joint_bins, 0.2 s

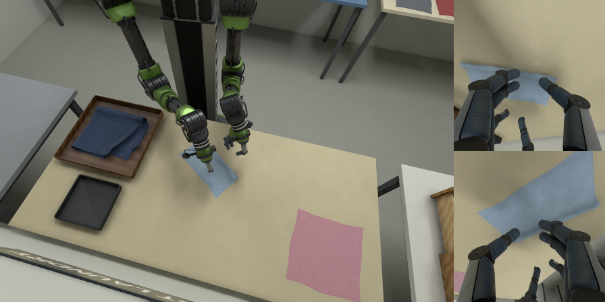R joints -41 23 92 -6 -77 -159, 508 164 103, -9 11 -99, -92 -38 4, 30, tips 0 -24 145, 12 23 147, -12 23 147. L joints 3 -9 131 -22 -90 -137, 433 266 101, 8 -11 -99, 64 77 -4, 30, tips 0 24 145, 12 -23 147, -12 -23 146. Torso joints 607. Base. Camera 930 250 1016, -47 -2 -88, -9 99 3

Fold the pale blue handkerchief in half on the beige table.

128 128 128 128 128 128 62 128 128 128 128 128 128 128 128 128 128 128 128 128 128 128 61 128 128 128 128 128 128 128 128 128 128 142 94 140
